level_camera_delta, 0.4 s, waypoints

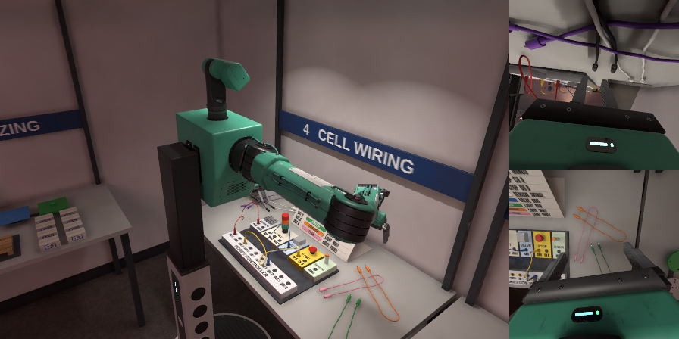R 428 751 1061, 24 94 25, 72 0 -69, 110. L 56 1037 1815, 30 57 -76, 93 0 37, 26. Base. Camera 1089, 0 42 91, 100 1 0

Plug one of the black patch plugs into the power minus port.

R500500500 L511525470500493500500 B500500500
